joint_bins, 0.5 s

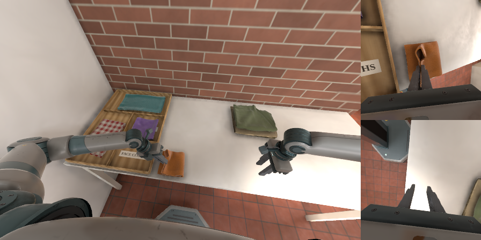R joints 88 66 -122 129 67 -65 -21, 409 -349 936, 0 0 -100, 100 -1 0, 40. L joints 39 52 -77 120 60 -56 67, 412 141 848, 2 -45 -89, 4 -89 45, 5. Torso joints 857. Base. Head 8 50. Camera 131 10 1577, 63 9 -77, 14 -99 0

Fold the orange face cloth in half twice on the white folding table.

128 128 128 128 128 128 128 80 127 129 128 126 130 131 124 9 128 128 128 128 128 128
